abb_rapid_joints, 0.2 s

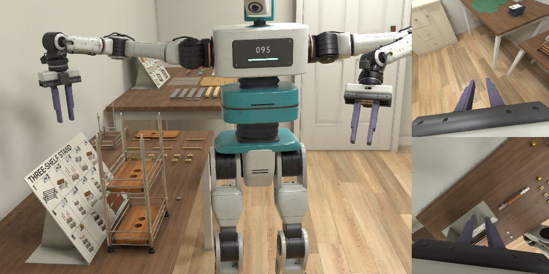R joints 84 119 -75 89 -87 100 -66, 164 -683 324, 1 1 -100, -60 80 0, 30. L joints 116 77 -120 133 68 -48 37, 471 233 304, 57 -29 -76, -46 -89 0, 32. Torso joints 385. Base. Camera 1695 -217 729, -95 1 -31, 2 100 -4
T_ROB_R: MoveAbsJ [84.5,119.0,-74.8,88.9,-87.1,100.4,-66.3], vmax, fine, tool0;
T_ROB_R: g_MoveTo 29.7;
T_ROB_L: MoveAbsJ [115.6,76.8,-119.6,132.5,68.1,-48.3,37.1], vmax, fine, tool0;
T_ROB_L: g_MoveTo 32.4;
Set_torso [385.3];
Set_base [0.0,0.0,0.0];

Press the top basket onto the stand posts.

T_ROB_R: MoveAbsJ [84.4,118.7,-74.8,88.8,-87.1,100.4,-66.1], vmax, fine, tool0;
T_ROB_L: MoveAbsJ [115.5,76.5,-119.6,132.2,68.3,-48.1,37.0], vmax, fine, tool0;
Set_base [-19.2,0.0,0.0];
